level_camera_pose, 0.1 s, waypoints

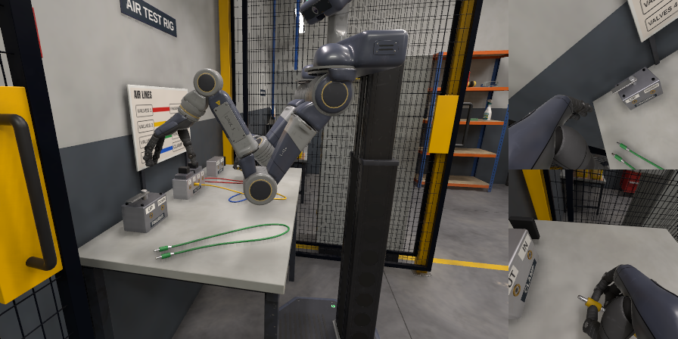R -96 385 1445, -42 90 11, 58 17 80, 0, tips 18 36 105, 19 57 107, 6 45 63, -10 42 56, -22 42 51. L -225 168 727, 0 100 0, 100 0 -9, 96, tips 15 12 123, 21 -106 124, 4 -106 125, -13 -107 122, -28 -104 102. Base. Camera 430, 0 26 97, 100 0 0
R476596611458590511558517580000t500500500i500500500m500500500r500500500l500500500 L444542432500600500600500491096t500500500i500500500m500500500r500500500l500500500 B500500500

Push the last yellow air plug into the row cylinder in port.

R471596624453588500540521589001t502520486i504480485r500502499l501499501 B501500500
